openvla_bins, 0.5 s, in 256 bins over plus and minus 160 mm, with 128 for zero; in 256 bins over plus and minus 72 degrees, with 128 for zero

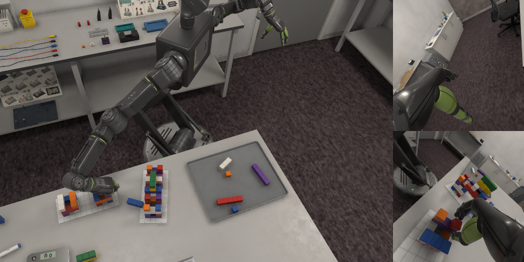R -401 268 1471, -7 57 82, 92 -27 27, 34, tips 14 22 124, 24 71 125, 6 71 126, -10 42 59, -22 40 53. L 407 -483 1747, -6 59 81, -90 -37 21, 96, tips 15 12 123, 21 -106 124, 4 -106 125, -13 -107 122, -28 -104 102. Base. Camera 1469, 6 -59 -81

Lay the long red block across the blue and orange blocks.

129 118 113 128 128 128 89 128 129 128 128 127 128 128 127 127 128 126 131 128 129 131 128 128 128 128 128 128 255 128 128 128 128 128 128 128 128 128 128 128 128 128 128 128 128 128 128
